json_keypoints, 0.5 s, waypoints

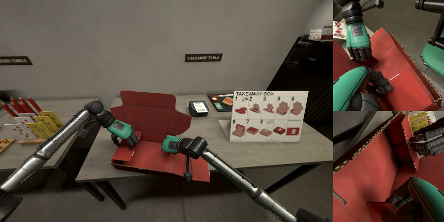R 465 -62 829, 50 -14 -85, 28 96 1, 0, tips 15 43 123, 20 55 126, 1 51 124, -13 48 122, -27 48 109. L 464 161 887, 2 11 -99, 21 97 11, 44, tips 15 -19 124, 21 -76 125, 4 -79 125, -12 -78 121, -28 -80 109. Base. Head -5 35. Camera 117 -7 1368, 77 -7 -63, -9 -100 1
{"right": {"points": [405.2, -45.3, 931.8, 462.7, -71.2, 829.2, 468.2, -52.0, 829.4], "thumb": [15.4, 42.6, 123.3], "index": [19.9, 55.0, 125.8], "middle": [1.4, 51.3, 124.3], "ring": [-13.2, 48.2, 121.6], "little": [-27.1, 48.1, 108.8]}, "left": {"points": [461.2, 148.7, 1006.7, 471.0, 192.3, 890.8, 457.3, 130.5, 883.9], "thumb": [15.0, -18.7, 124.2], "index": [20.8, -76.0, 125.2], "middle": [3.9, -78.6, 125.2], "ring": [-12.4, -77.7, 121.4], "little": [-27.9, -80.0, 109.4]}, "base": [0.0, 0.0, 0.000], "head": [-0.086, 0.612]}

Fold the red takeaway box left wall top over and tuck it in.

{"right": {"points": [405.6, -46.0, 923.4, 461.9, -72.6, 820.3, 467.4, -53.4, 820.4], "thumb": [20.5, 79.7, 101.2], "index": [19.4, 30.5, 113.4], "middle": [4.4, 41.1, 118.6], "ring": [-11.9, 43.4, 119.4], "little": [-27.0, 48.4, 108.7]}, "left": {"points": [463.9, 156.2, 998.2, 472.2, 194.1, 880.0, 458.2, 130.5, 876.6], "thumb": [15.2, -16.5, 123.9], "index": [20.8, -77.2, 125.2], "middle": [3.9, -76.4, 125.2], "ring": [-12.4, -77.9, 121.3], "little": [-27.8, -80.1, 109.4]}}
